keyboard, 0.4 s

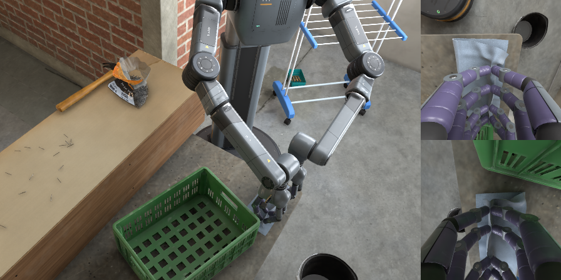R 298 1313 763, -8 99 -12, -82 0 57, 0, tips 22 -11 174, 22 8 174, -22 10 174, -22 -9 174. L 371 1312 863, -7 99 -11, 82 0 -57, 0, tips 22 9 174, 22 -9 174, -22 -7 174, -22 7 174. Camera 1354, 5 76 65, 100 -7 0

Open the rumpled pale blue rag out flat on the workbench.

R> d10 f1 s6 z22 thumb 0 -16 5 index 0 24 7 middle 0 24 8 ring 0 -24 8 L> f12 s1
